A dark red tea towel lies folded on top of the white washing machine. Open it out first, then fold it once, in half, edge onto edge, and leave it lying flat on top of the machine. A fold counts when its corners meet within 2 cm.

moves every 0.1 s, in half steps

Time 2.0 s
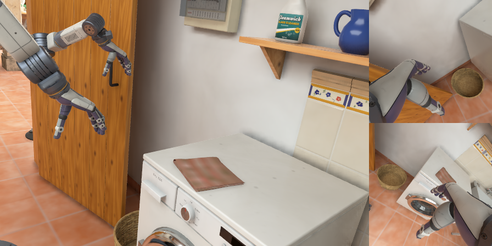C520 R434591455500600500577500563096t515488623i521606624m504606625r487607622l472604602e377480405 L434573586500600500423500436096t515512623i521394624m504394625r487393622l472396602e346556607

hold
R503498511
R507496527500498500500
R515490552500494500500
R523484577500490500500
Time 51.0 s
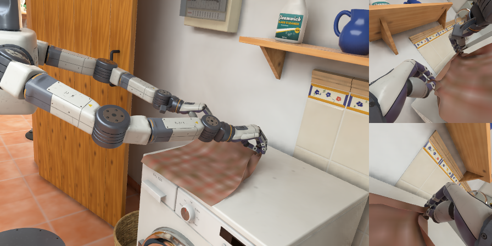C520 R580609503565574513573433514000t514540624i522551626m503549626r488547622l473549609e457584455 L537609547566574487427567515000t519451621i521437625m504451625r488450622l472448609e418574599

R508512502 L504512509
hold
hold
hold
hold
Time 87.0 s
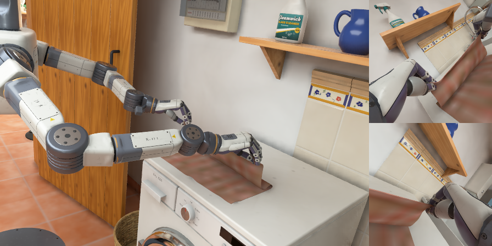C520 R563603464570570514569428513000t512544625i521551626m503552627r488547622l472549610e439588421 L513603526570572501429570498000t516458626i523450626m504454626r488455621l472451609e418577597

R459536466499494504500t507533484 L458536464501490502500
R459536466499494504500t506525490i499484494m502489495 L461538467501490502500e492548467
R463532467499494504500t505517494i499488496m501491496 L463534467499490502500e490546468
R473526476499494502500t505517494 L471526478500492500500e492532475
R483516485t505518493 L481514485
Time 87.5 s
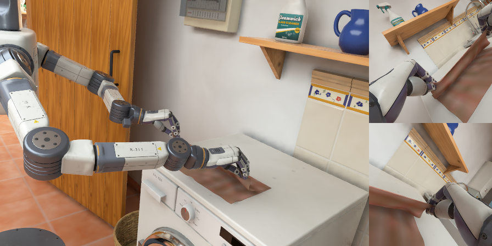C520 R554611456568572517570430517000t512543625i522551626m503552627r488547622l472549610e430588412 L504611518569572507428569493000t516458626i523450626m504454626r488455621l472451609e416587589

R491510494t505519494 L493510496500498500500
Rm502491496
L500500500
hold
hold
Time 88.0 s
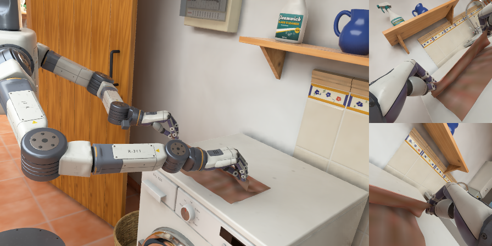C520 R554612456568572517570430517000t512543625i523551626m504552628r488547622l472549610e429589412 L503611518569572507428569492000t516458626i523450626m504454626r488455621l472451609e416588588

hold
R499506498 L499506498501500498500
R497512495501500496500 L498514493501500496500
R498524491502500492500 L493524488502500492500e489528487
R498532485503500488500 L492528483501500490500e482544481
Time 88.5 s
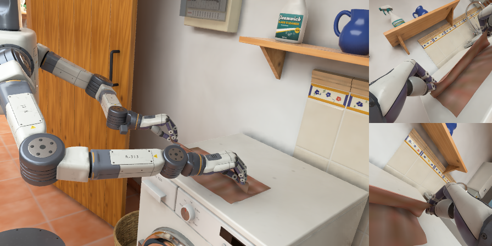C520 R554615455570569517567428517000t512543625i523551626m504552628r488547622l472549610e427593413 L502615516572569508431572493000t516458626i523450626m504454625r488455621l472451609e415591587

R496536482503500488500 L490534483501500490500t501480492i497512495e481544478
R494534484503500490500 L492534485501500490500t500481494i497511496e480538480
R493530488 L489530487500500492500e482534483
R490526489501500498500 L490526491e483530485
R490524491501500498500 L490524491t501482493
